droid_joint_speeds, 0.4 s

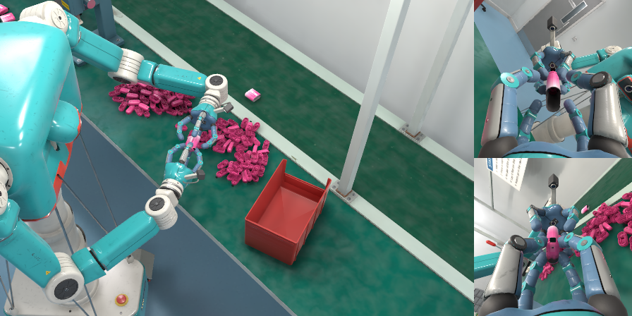R joints 18 7 -34 92 94 -36 116, 423 88 158, 26 97 3, -15 8 -99, 21, tips 0 -17 122, 17 0 122, 0 17 123, -18 0 123. L joints 29 25 -19 72 -59 89 -78, 431 119 159, -26 -96 -2, 16 -7 99, 52, tips 0 33 123, 32 0 123, 0 -33 123, -33 0 123. Torso joints 449. Camera 539 -938 1376, 1 64 -77, 100 2 3

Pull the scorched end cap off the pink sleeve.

[0.00, 0.00, 0.00, 0.00, 0.00, 0.00, 0.00, 0.95, 0.000, 0.000, 0.000, 0.000, 0.000, 0.000, 0.000, 0.000, 0.000, 0.000, 0.000, 0.000, 0.00, 0.00, 0.00, 0.00, 0.00, 0.00, 0.00, 0.66, 0.000, -0.015, 0.000, -0.012, 0.000, 0.000, 0.000, 0.015, 0.000, 0.014, 0.000, 0.000, 0.000]
